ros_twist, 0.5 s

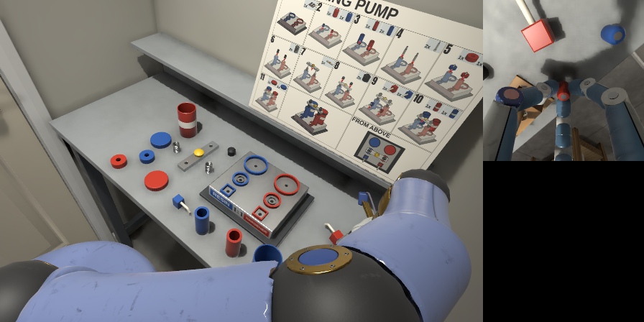R 474 -341 22, 0 0 -100, 9 -100 0, 14, tips 0 -15 147, 13 8 147, -13 7 147. Base. Camera 105 -231 589, 61 32 -73, 54 -84 8

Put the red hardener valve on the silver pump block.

twist: {linear: {x: 0.000, y: 0.000, z: 0.000}, angular: {x: 0.00, y: 0.00, z: 0.00}}
gripper: {position: 0.000}
thumb: {thumb_x: 0.000, thumb_y: 0.014, thumb_z: -0.009}
index: {index_x: -0.018, index_y: -0.011, index_z: -0.013}
middle: {middle_x: 0.019, middle_y: -0.010, middle_z: -0.012}
cmd_vel: {linear: {x: 0.000, y: 0.000}, angular: {z: 0.000}}
